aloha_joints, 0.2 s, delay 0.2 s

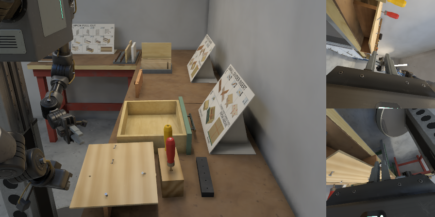R joints 47 76 -124 115 0 0 24, 216 -339 900, 12 59 -80, -98 20 0, 7. L joints -10 14 -86 85 40 20 -85, 198 -98 923, 67 -74 -1, 0 -1 100, 24. Torso joints 939. Base. Camera 530 -995 1469, -1 91 -42, 100 2 0
[-0.174, 0.237, -1.495, 1.490, 0.705, 0.348, -1.484, 0.22, 0.826, 1.318, -2.160, 1.999, -0.004, 0.000, 0.421, 0.06, 0.939, 0.000, 0.000, 0.000]

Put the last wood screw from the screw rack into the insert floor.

[-0.174, 0.236, -1.495, 1.490, 0.705, 0.348, -1.483, 0.22, 0.819, 1.307, -2.158, 1.983, 0.003, 0.004, 0.423, 0.00, 0.939, 0.000, 0.000, 0.000]
